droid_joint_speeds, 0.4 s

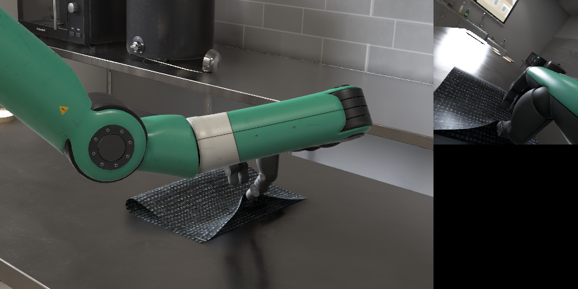R joints 24 40 57 59 -105 -92, 711 -67 58, 8 36 -93, 16 92 37, 25, tips 21 35 153, 30 81 155, 6 81 154. Camera -206 -850 494, 70 65 -29, 69 -72 4

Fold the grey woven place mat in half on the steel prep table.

[0.14, -0.22, 0.70, 0.04, 0.15, 0.67, 0.79, 0.000, 0.000, 0.000, 0.000, 0.000, 0.000, 0.000, 0.000, 0.000]
